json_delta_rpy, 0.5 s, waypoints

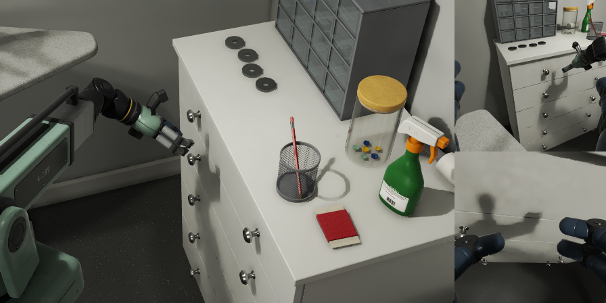R 639 -232 882, 42 -64 -64, -66 -70 26, 48, tips 0 -32 132, 12 34 136, -12 33 136. L 631 289 1110, 40 -91 -7, -92 -39 -10, 126, tips 0 75 145, 12 -74 147, -12 -74 147. Camera -382 -783 2002, 65 28 -70, 42 -90 3

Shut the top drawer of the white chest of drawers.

{"right": {"position": {"x": -22.9, "y": 22.1, "z": 13.2}, "rotation": {"roll": 0.0, "pitch": 0.1, "yaw": -0.1}, "grip": 1.00, "thumb": {"thumb_x": 0.0, "thumb_y": -39.3, "thumb_z": 14.3}, "index": {"index_x": 0.0, "index_y": 39.6, "index_z": 10.7}, "middle": {"middle_x": 0.0, "middle_y": 40.6, "middle_z": 10.6}}, "left": {"position": {"x": 0.2, "y": -0.1, "z": 0.1}}}
